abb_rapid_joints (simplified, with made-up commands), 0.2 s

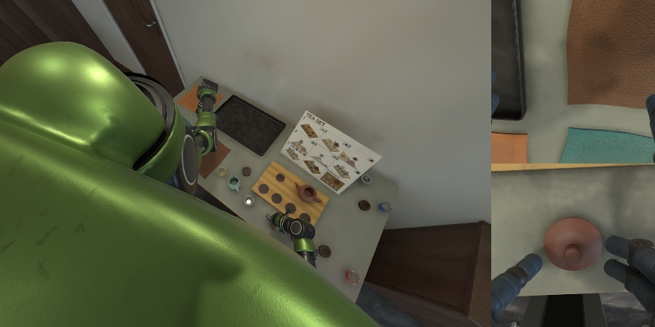R joints -34 -27 105 39 -61 107, 239 -40 45, 0 0 -100, 5 -100 0, 54, tips 0 -36 146, 12 36 147, -12 35 147. L joints 41 32 53 -28 -115 -46, 443 595 141, 0 0 -100, -100 0 0, 126, tips 0 75 145, 12 -74 147, -12 -74 147. Torso joints 764. Base. Head 37 65. Camera 81 38 967, 33 25 -91, 61 -80 0
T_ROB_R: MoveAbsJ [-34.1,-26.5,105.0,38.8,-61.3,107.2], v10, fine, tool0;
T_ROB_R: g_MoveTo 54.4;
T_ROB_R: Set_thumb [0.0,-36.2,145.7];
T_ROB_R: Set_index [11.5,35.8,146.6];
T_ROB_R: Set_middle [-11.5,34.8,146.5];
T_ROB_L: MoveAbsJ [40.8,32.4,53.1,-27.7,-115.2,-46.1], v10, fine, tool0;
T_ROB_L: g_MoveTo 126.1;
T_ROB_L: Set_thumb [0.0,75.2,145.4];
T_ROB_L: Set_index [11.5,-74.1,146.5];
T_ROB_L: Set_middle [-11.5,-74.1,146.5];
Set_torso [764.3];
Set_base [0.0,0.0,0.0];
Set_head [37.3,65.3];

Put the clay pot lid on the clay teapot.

T_ROB_R: MoveAbsJ [-34.1,-26.0,102.6,39.5,-59.7,105.9], v60, fine, tool0;
T_ROB_R: g_MoveTo 50.5;
T_ROB_R: Set_thumb [0.0,-31.8,144.7];
T_ROB_R: Set_index [11.5,32.3,146.6];
T_ROB_R: Set_middle [-11.5,31.3,146.5];
Set_base [0.0,0.1,0.0];
